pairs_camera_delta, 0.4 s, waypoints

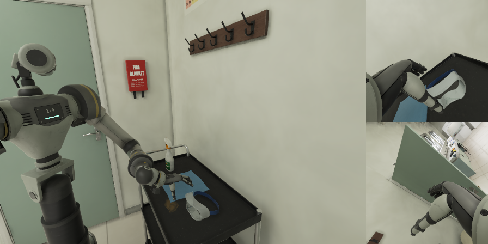R -467 -229 244, 86 -24 46, 51 31 -80, 81, tips 13 -10 103, 18 89 104, 3 89 105, -11 90 102, -24 88 86. L 0 319 806, 45 83 33, -79 54 -28, 81, tips 13 10 103, 18 -89 104, 3 -90 105, -11 -90 102, -24 -88 86. Camera 1500, -5 -97 -26

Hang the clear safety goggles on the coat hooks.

R: position x=+0 y=+0 z=+0 | L: position x=+20 y=+33 z=+13 rotation rx=-0.1 ry=-0.3 rz=+0.0 grip=-10 thumb thumb_x=+0 thumb_y=-9 thumb_z=+2 index index_x=+0 index_y=+5 index_z=+2 middle middle_x=+0 middle_y=+4 middle_z=+0 ring ring_x=+0 ring_y=+4 ring_z=+0 little little_x=+0 little_y=+2 little_z=+1
